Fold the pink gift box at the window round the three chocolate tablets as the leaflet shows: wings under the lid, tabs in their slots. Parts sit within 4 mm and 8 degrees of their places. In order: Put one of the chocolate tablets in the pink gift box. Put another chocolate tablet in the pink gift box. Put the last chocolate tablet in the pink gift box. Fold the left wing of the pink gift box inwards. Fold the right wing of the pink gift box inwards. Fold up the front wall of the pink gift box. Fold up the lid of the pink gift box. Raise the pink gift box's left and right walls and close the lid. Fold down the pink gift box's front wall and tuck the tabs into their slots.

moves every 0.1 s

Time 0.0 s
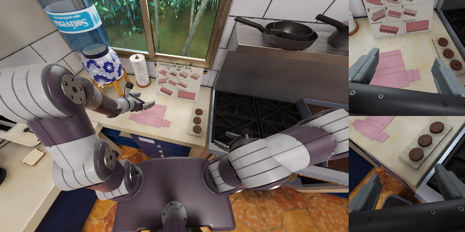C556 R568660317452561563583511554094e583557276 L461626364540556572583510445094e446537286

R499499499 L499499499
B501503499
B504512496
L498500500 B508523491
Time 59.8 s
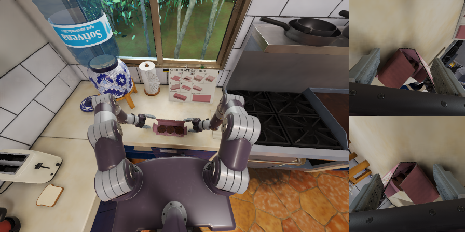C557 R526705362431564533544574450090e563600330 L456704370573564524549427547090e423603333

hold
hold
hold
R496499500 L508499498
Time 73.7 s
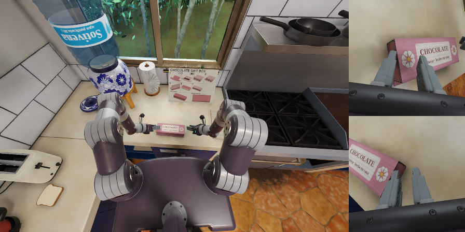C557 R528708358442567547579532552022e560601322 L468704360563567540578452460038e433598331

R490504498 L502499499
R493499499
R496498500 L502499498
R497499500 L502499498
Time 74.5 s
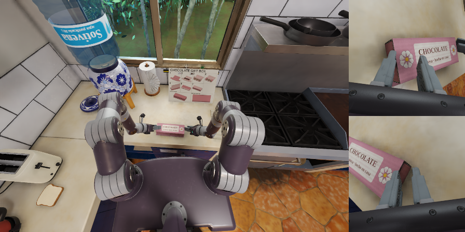C557 R525709358443567547579531552022e557602322 L469704360562567540578452460039e434597331

hold
R503499499 L498500499
R508498498501500500503 L493498499
R514491496 L485491499
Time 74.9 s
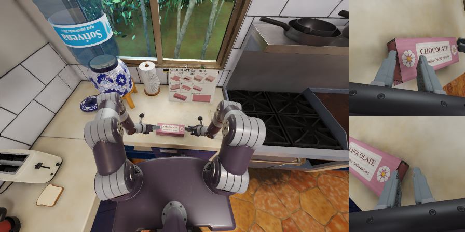C557 R527708357443567547579531552025e558602322 L467703359563567540578452460038e432597330

R520482492500500500535 L479482496500500500528
R521472483 L477471488
R519464476500500500535 L478464480500501500540
R516463473 L480463477500501499524
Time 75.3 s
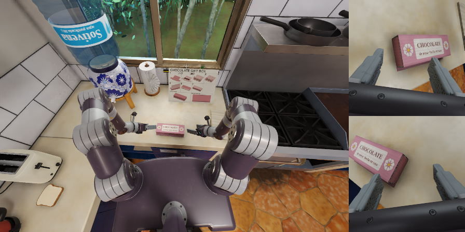C557 R536696350443567548580531552090e566590316 L457691354562567540578452459091e424586324

R514467476 L483467480
R508480486 L490480488
L497493496
R500500500
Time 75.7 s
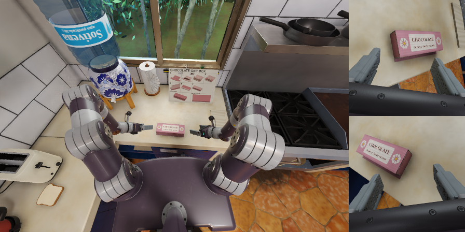C556 R539689346443567548580531552090e569582311 L453684350563567540577451459091e420578320

L501500500500500500500
L500499499
hold
hold
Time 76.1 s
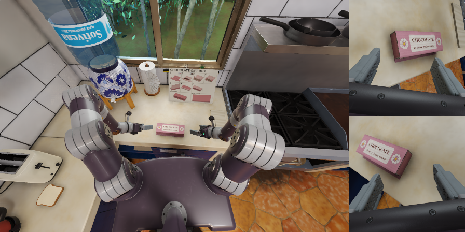C556 R539689345443567548579531552090e569582311 L453684350563567540577451459091e420578319

R500499498 L500499498
L500499498
hold
L500499499
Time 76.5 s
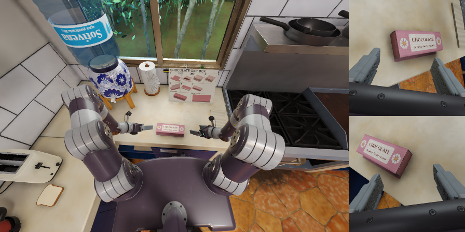C557 R538689345443567547579531552090e569582311 L453684350563567540577451459091e420578319

hold
hold
L500499499
hold
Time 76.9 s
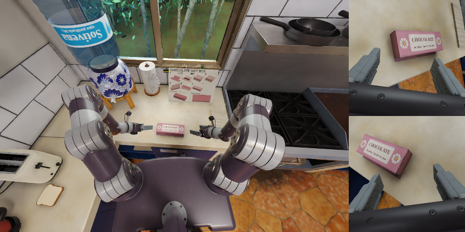C556 R539689345443567547579531552090e569582311 L453684350563567540577451459091e420578319

hold
hold
hold
hold
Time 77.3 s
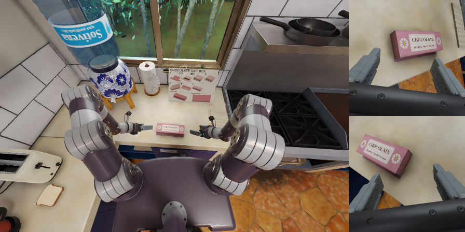C556 R539689345443567547579531552090e569582311 L453684350563567540577451459091e420578319

done
